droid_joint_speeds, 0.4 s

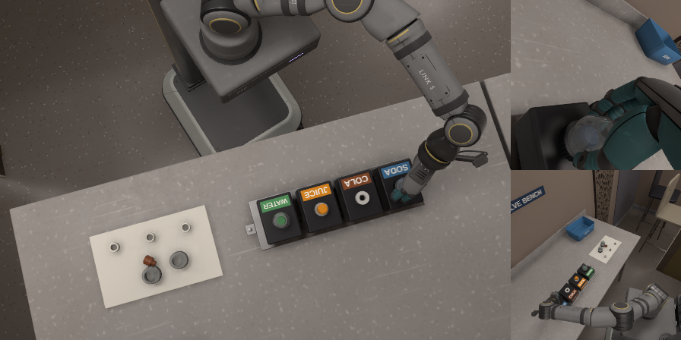R joints -54 60 -55 64 9 70 86, 576 133 86, 1 1 -100, 35 -94 -1, 30, tips 8 17 104, 19 58 105, 4 59 105. Torso joints 538. Base. Camera 484 -203 1094, -11 8 -99, 54 84 0

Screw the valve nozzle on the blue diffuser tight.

[0.00, 0.00, 0.00, 0.00, 0.00, 0.00, 0.00, 0.59, -0.028, -0.052, 0.010, 0.005, 0.028, 0.007, 0.000, 0.017, 0.003, 0.000, 0.000, 0.000, 0.000]
